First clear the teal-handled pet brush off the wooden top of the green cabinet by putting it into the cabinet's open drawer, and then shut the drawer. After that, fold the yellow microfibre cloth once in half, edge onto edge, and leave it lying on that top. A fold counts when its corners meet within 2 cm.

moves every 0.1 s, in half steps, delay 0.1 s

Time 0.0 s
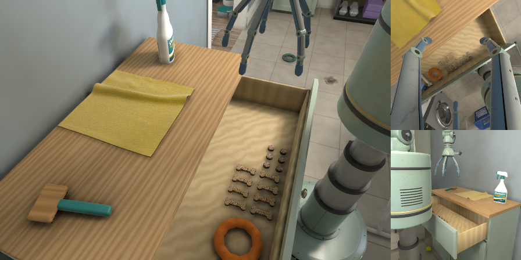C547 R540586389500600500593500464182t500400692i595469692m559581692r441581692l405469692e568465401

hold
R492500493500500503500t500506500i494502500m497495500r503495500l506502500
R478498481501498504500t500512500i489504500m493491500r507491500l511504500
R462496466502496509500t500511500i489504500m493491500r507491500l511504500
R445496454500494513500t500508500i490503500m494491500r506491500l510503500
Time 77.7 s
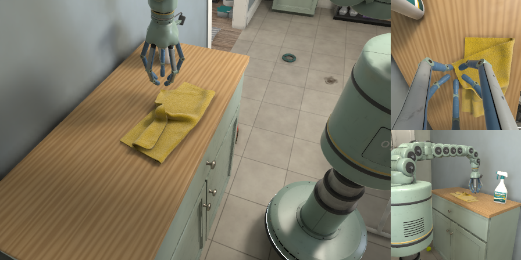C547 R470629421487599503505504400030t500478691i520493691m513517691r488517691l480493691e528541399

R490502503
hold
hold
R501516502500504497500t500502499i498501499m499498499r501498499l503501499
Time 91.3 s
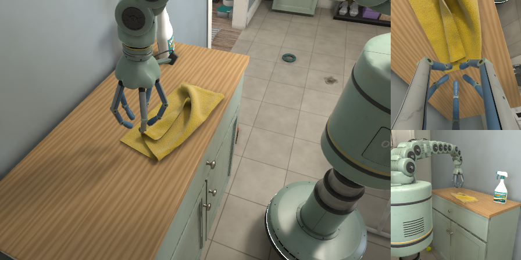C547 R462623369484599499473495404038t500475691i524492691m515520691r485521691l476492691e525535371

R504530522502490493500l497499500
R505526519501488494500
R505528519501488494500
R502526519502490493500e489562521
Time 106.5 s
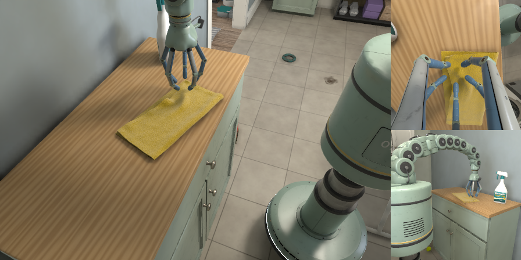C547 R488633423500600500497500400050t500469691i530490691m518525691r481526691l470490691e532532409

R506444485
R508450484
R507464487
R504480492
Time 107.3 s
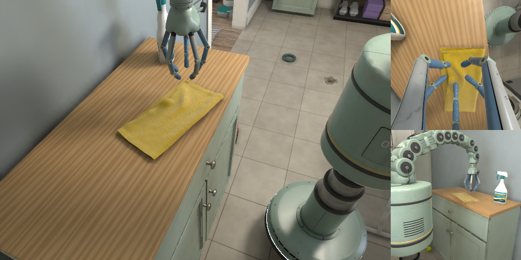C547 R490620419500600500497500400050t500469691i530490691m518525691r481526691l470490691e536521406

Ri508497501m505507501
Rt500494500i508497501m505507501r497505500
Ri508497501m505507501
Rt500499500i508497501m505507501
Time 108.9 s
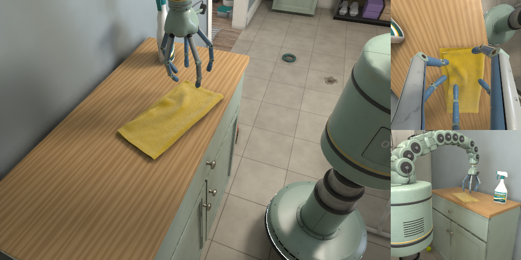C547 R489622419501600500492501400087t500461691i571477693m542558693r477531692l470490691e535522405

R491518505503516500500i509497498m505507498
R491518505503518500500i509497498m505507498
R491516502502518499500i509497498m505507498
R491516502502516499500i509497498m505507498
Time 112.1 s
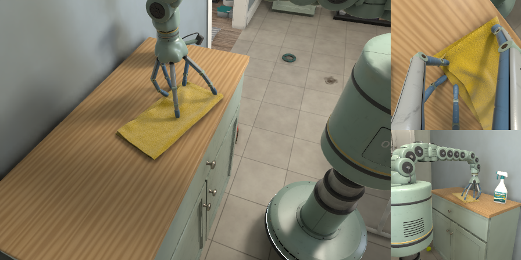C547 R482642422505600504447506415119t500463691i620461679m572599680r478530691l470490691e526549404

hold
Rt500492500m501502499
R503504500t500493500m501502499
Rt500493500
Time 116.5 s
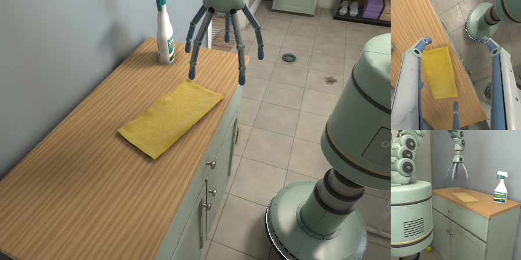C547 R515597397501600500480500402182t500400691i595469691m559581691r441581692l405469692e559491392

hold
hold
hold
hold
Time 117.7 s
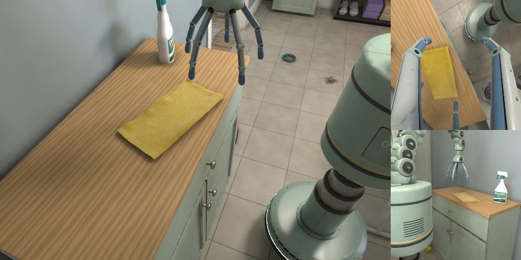C547 R515597397501600500480500402182t500400691i595469691m559581691r441581692l405469692e559491392

hold
hold
hold
hold
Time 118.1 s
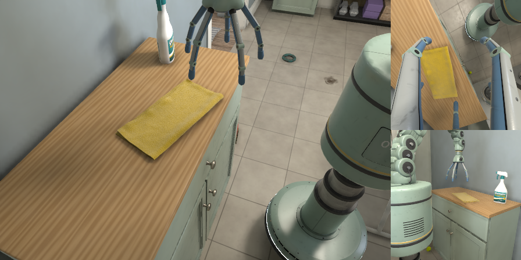C547 R515597397501600500480500402182t500400691i595469691m559581691r441581692l405469692e559491392

done
